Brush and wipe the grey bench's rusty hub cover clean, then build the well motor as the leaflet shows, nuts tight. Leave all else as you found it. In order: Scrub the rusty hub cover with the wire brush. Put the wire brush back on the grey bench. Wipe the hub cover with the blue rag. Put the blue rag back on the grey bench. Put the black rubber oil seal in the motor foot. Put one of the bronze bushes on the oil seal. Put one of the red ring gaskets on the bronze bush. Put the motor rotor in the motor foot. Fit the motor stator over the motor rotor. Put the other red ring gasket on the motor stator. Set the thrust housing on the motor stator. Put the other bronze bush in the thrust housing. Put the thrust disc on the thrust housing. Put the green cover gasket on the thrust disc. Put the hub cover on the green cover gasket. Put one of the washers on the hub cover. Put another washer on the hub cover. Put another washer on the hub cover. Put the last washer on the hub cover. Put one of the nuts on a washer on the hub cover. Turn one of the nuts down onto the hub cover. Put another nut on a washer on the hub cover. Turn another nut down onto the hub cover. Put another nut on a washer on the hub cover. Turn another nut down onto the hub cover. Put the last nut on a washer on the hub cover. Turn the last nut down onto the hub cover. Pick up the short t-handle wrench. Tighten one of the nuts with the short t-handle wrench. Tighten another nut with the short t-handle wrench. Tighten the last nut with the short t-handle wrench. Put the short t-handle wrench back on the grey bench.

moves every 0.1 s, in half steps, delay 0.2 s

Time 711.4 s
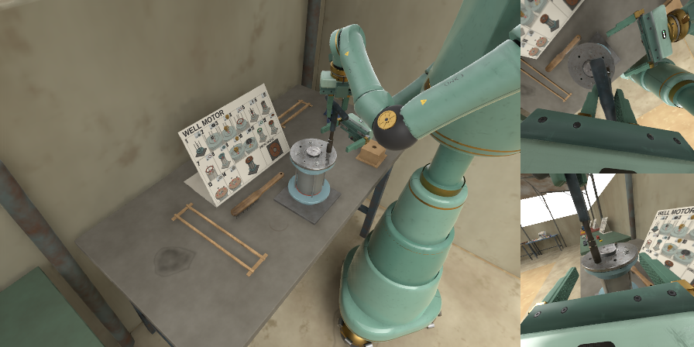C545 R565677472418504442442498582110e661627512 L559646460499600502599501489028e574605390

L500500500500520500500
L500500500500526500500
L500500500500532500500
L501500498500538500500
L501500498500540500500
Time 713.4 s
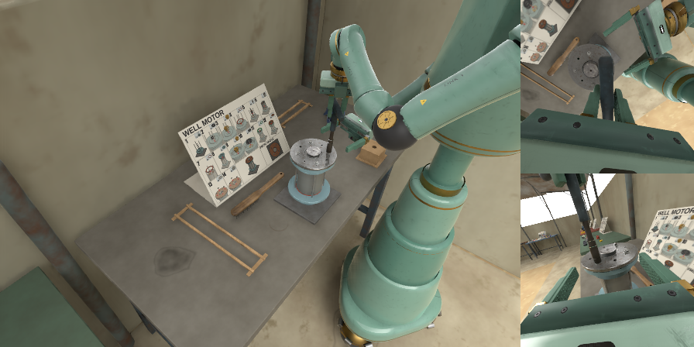C545 R565677472418504442442498582110e661627512 L559646460499600502599501489022e573605390

L500500500500472500500
L501500498500476500500e504504501
L501500498500482500500
L503498500
L500494500
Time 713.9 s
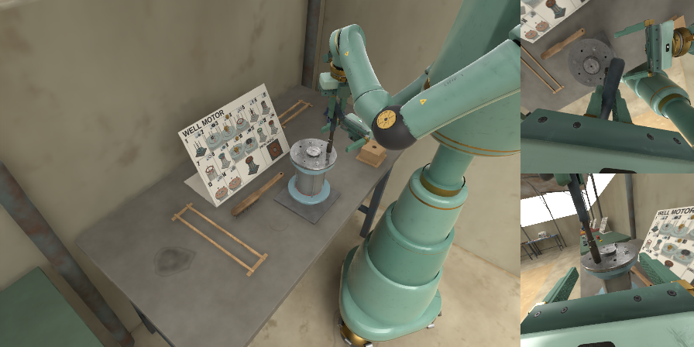C545 R565677472418504442442498582110e661627512 L559646460499600501599501513017e574605390

L500488500
L500484500
L501480498500498500500
L501480498
L501482498
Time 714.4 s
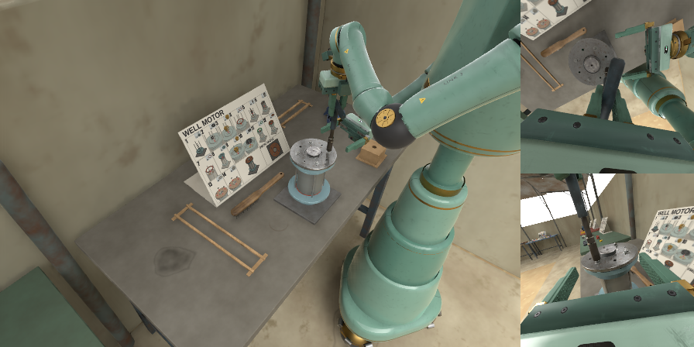C545 R565677472418504442442498582110e661627512 L559643460499600501599501514017e572604390

L500486500
hold
L502496501
hold
hold
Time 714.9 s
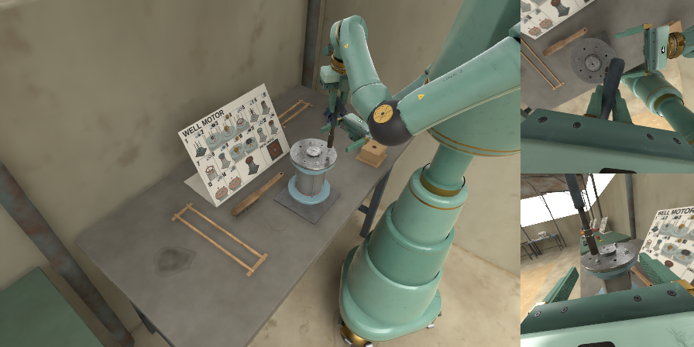C545 R565677472418504442442498582110e661627512 L559641460499600501599501515017e571602390

L498498499500490500500
L496498499500476500500
L491498499500460500500
L488498499500448500500e497496500
L484498498500434500500e497496500
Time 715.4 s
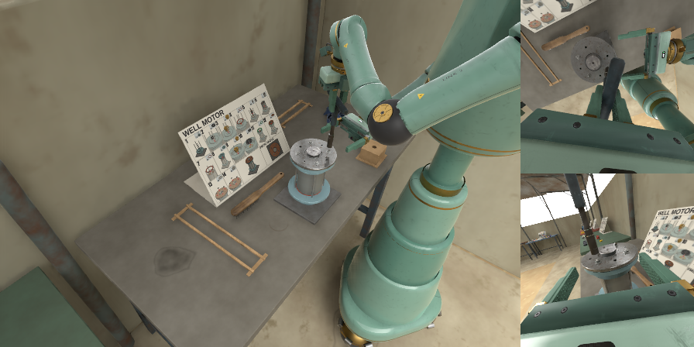C545 R565677472418504442442498582110e661627512 L558641460499600501595501530017e570601390

L481500499500424500500e494494501
L478498499499420502500e491490499
L477498498499418502500e491490499
L475498497500420500500e491490499
L472498497500420500500e491490499
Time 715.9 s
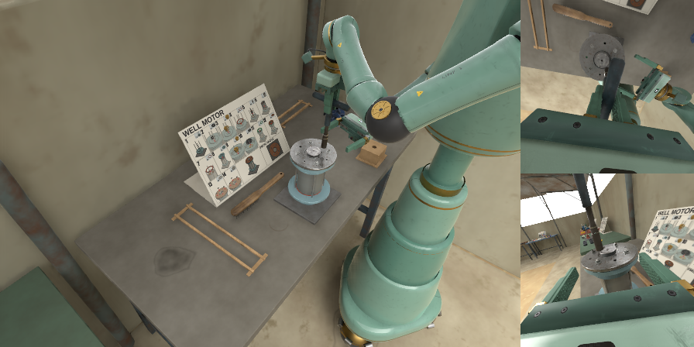C545 R565677472418504442442498582110e661627512 L553641460498600500556501583017e568599390

L471498496500418500500e492488501
L470498498500418500500e492488501
L470496498499420502500e493490502
L471498499499420502500
L472498497500418500500
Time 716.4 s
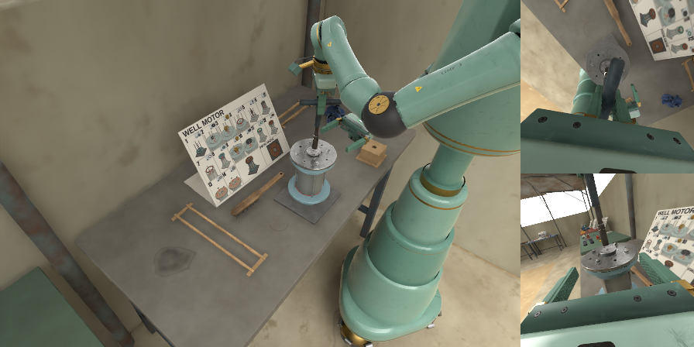C545 R565677472418504442442498582110e661627512 L545641459499600498486501599017e566597391

L472498497502420501500
L472496497500420503500
L475498497499418502500
L480498497500420500500
L480498497500420500500
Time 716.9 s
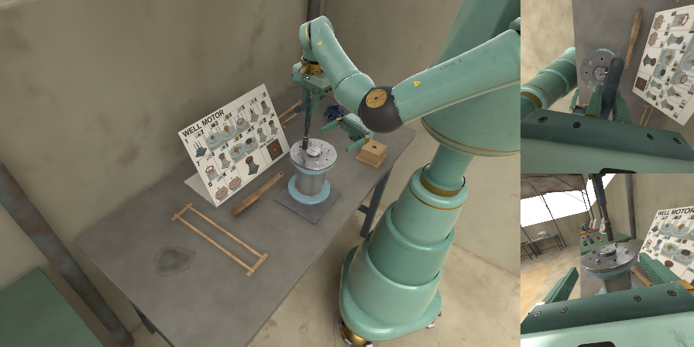C545 R565677472418504442442498582110e661627512 L538641458500600498423501563017e564594392

L482498497500418500500e498496506
L486498499500418500500e501498506
L493498500500420500500
L494498501500420500500
L497502500500420500500
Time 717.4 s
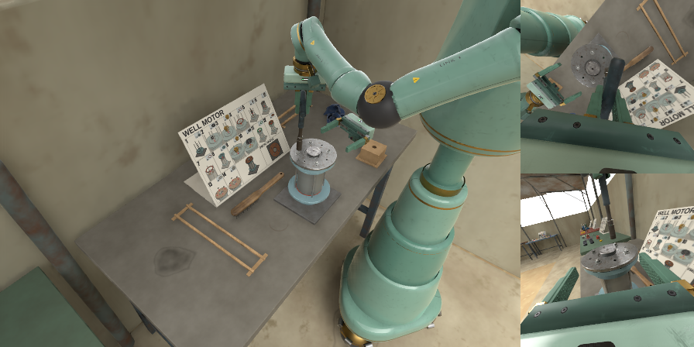C545 R565677472418504442442498582110e661627512 L533641458501600498400501495017e564592393

L500504500500420500500
L503506500500428500500
L503508500500440500500
L500508500500454500500
L500506500500466500500
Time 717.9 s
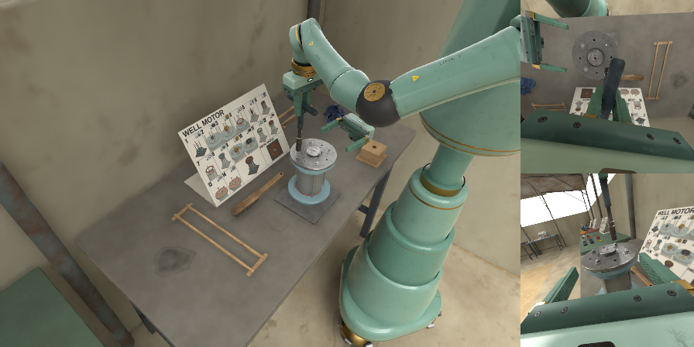C545 R565677472418504442442498582110e661627512 L533642458502600499425501434017e563592393

L502504501500482500500
L503502500
hold
hold
hold
L500498500
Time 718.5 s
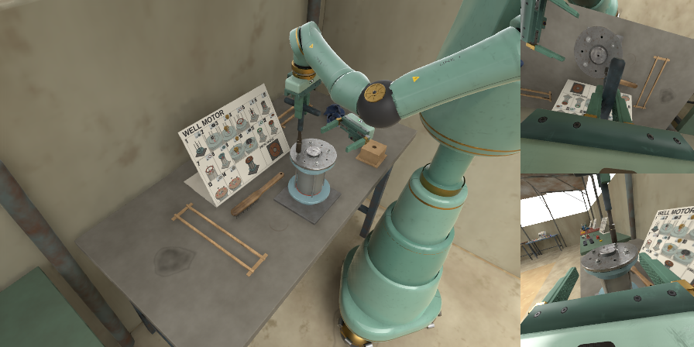C545 R565677472418504442442498582110e661627512 L533644458502600500436501423017e564592393

L500500500
L500502500
L500502500
L500502500
L500504500
L500504500
L502504501
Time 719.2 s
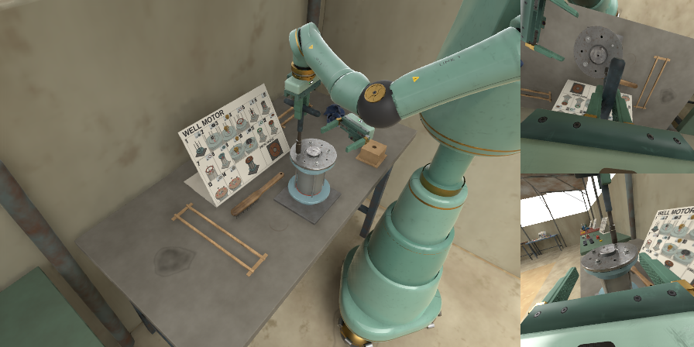C545 R565677472418504442442498582110e661627512 L533645458502600500436501423017e564593393

hold
L501506498
hold
hold
hold
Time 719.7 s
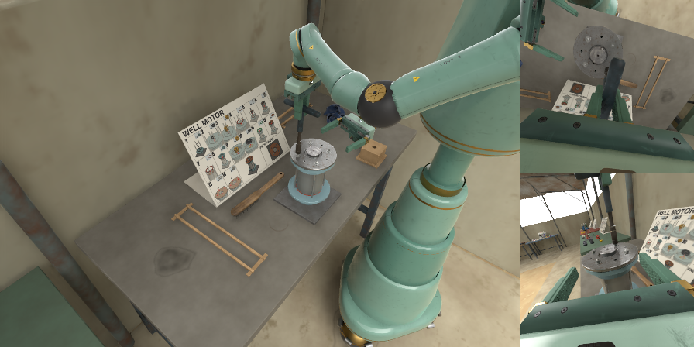C545 R565677472418504442442498582110e661627512 L533645458502600500436501423017e564593393

L500506500500494500500
L500506500500488500500
L502504501500484500500
L502504501500482500500
L500504500500482500500
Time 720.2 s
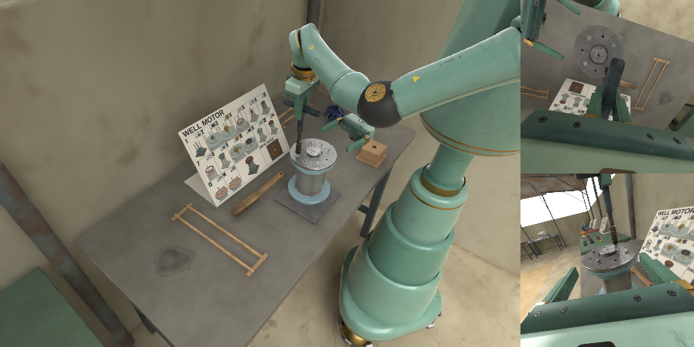C545 R565677472418504442442498582110e661627512 L533645458502600500441501419017e564593393

L500504500500486500500
L501504498500496500500
L501504498500508500500
L501504498500516500500
L500502500500518500500
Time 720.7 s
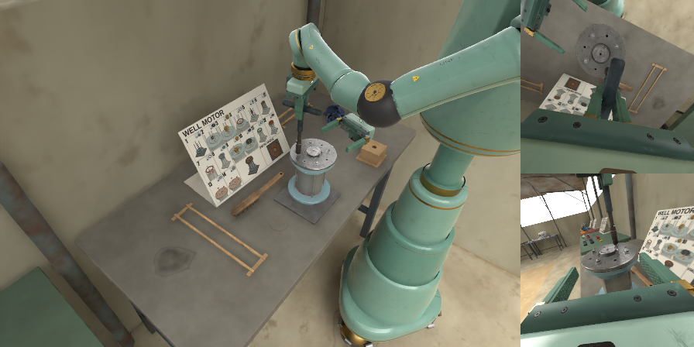C545 R565677472418504442442498582110e661627512 L533645458502600500446501416017e564593393

L500498500500518500500
L502496501500520500500
L502498501500520500500
L500498500500520500500
L501498498500518500500
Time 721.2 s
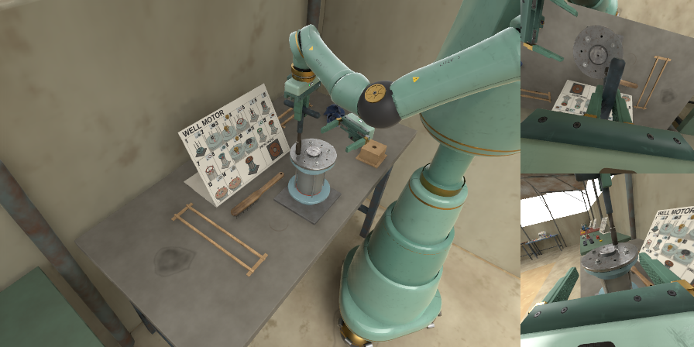C545 R565677472418504442442498582110e661627512 L533646458502600499433501426017e564593393

L501498498500518500500
L500498500500514500500
L500498500500512500500
hold
hold
